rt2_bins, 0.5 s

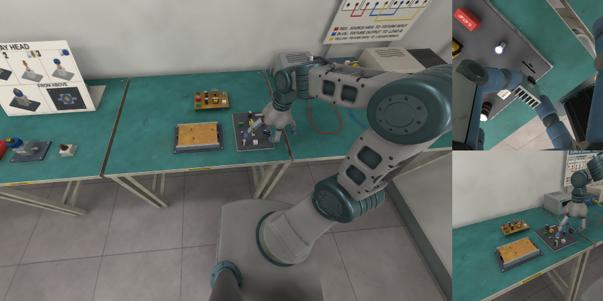R 440 16 79, 0 1 -100, -99 -16 0, 27, tips 0 -22 156, 98 0 156, 0 24 157, -100 0 155. Camera 7 168 661, 50 4 -86, 7 -100 0

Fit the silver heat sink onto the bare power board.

0 131 147 139 128 129 89 235 128 128 128 128 128 128 128 128 128 128 128 128
